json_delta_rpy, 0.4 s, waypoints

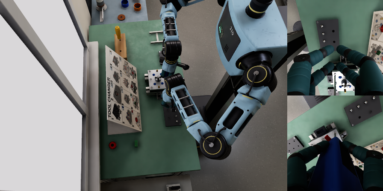R 331 -3 1066, 1 0 -100, 44 90 0, 19, tips 20 -17 129, 19 18 130, -19 17 130, -19 -17 130. L 340 147 1034, 0 0 -100, 100 -7 0, 3, tips 19 10 131, 19 -10 131, -19 -9 131, -19 10 131. Base. Camera 482 577 2106, -1 -41 -91, -100 8 -2

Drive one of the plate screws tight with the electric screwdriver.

{"right": {"position": {"x": -0.1, "y": -1.2, "z": -3.4}, "rotation": {"roll": 0.1, "pitch": 0.0, "yaw": 0.0}, "grip": 0.04, "thumb": {"thumb_x": -1.5, "thumb_y": 25.5, "thumb_z": -13.6}, "index": {"index_x": 0.0, "index_y": -39.1, "index_z": -25.0}, "middle": {"middle_x": 0.0, "middle_y": -37.9, "middle_z": -25.0}, "ring": {"ring_x": 2.0, "ring_y": 39.0, "ring_z": -26.0}}, "left": {"position": {"x": 0.6, "y": 0.1, "z": -0.3}, "thumb": {"thumb_x": 0.0, "thumb_y": -0.4, "thumb_z": -0.8}, "index": {"index_x": 0.0, "index_y": 0.6, "index_z": 0.1}, "middle": {"middle_x": 0.0, "middle_y": -0.1, "middle_z": 0.1}, "ring": {"ring_x": 0.0, "ring_y": -0.1, "ring_z": 0.0}}, "base": {"forward": 0.0, "left": -0.1, "turn_left": 0.0}}
